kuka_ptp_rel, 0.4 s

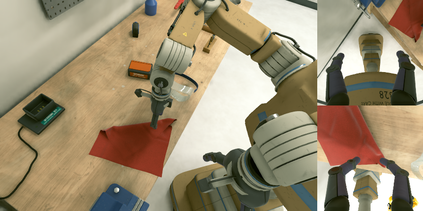R joints 118 41 -119 107 -72 17 -82, 385 -303 79, -1 4 -100, -58 -82 -3, 48, tips 0 -33 146, 0 32 147. L joints 148 -14 -117 74 -63 64 -90, 347 5 277, 0 0 -100, 0 -100 0, 126, tips 0 75 146, 0 -74 147. Torso joints 503. Camera 536 38 709, -22 -52 -82, -96 27 9

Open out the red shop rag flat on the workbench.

R: PTP_REL {A1 -2.57, A2 -3.82, A3 1.42, A4 -10.00, A5 -0.89, A6 2.14, A7 10.59}
R: GRIP(48.1)
